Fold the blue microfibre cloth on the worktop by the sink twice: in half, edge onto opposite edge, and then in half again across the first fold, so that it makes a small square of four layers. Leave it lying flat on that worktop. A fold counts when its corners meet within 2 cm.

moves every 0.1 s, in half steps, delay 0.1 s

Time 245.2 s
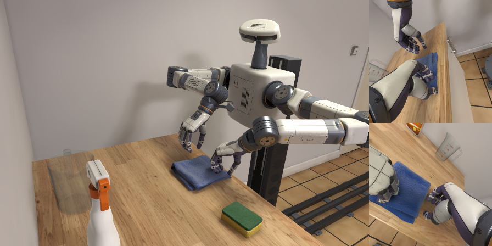C522 R511614473501600501417502444028t515525624i521568626m504568625r487569622l472570609e492567561 L539623450494600504582507443020t515470624i521435625m504436625r487435621l472433609e641573433

Lm500499501
hold
Lt500502500
Lt500498499i500502499r500506500l500506500
L498506499t501493499i500505499m500501500
L497506500t501487497i500507498m500503499
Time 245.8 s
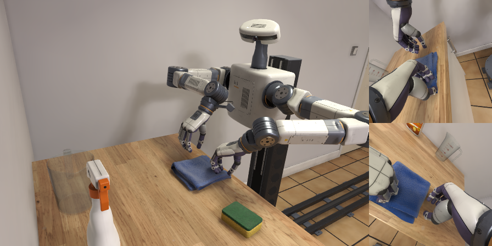C522 R512614473501600501417502444028t515525624i521568626m504568625r487569622l472570609e492567561 L539623450494600504582508443017t515468623i521437625m504436625r487439622l472437609e641573433

L496504502t502485496i500508498m500504499
Lt501488496i499507498m500503499r500502500l500501500
Li499506499r500502500l500501500
Lt500496499i500504499m500502500l500502500
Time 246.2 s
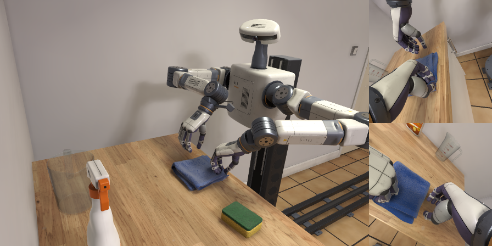C522 R511614473501600501417502444028t515525624i521568626m504568625r487569622l472570609e492567561 L538623451494600504582508443003t516459621i521442624m504440624r487442622l472441609e641574433

Lt500498499m500501500
Lt500499500i500503499r500502500l500502500
Lt500501501i500502500
L501504498t500503501i500500501m500499501r500499500l500499500
L503504497t499508502i500496501m500497501r500495500l500494500
Lt499511502i500493500m500495501r500492500l500492500
L504504498t499511502i500493500r500493500l500493500
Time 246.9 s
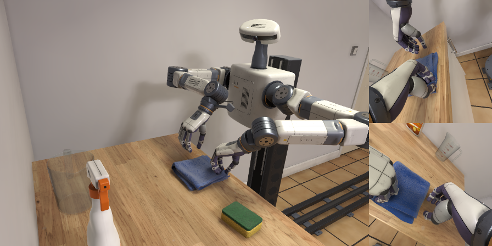C522 R512614473501600501417502444028t515525624i521568626m504568625r487569622l472570609e492567561 L539623450494600504582508443011t515465623i521440625m504438624r487439621l472437609e641573433

Lt500509502i500494501m500496501r500494500
L501504498t500507501i500495501
L501504498i500496501m500498501
Lt499500500
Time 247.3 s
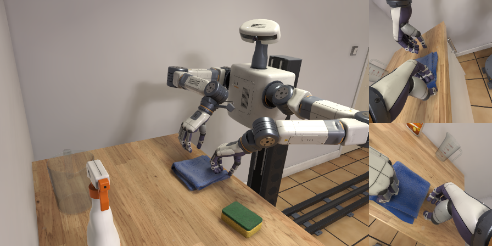C522 R512614473501600501417502444028t515525624i521568626m504568625r487569622l472570609e492567561 L539624450494600504582508443024t515474625i521435625m504435625r487434621l472433609e641573433

L501504498t500498500m500499501
Lt500494499i500499500r500505500l500504500
Lt501491498i500503500m500501500
Lt501489497i500505499m500503499r500505500
hold
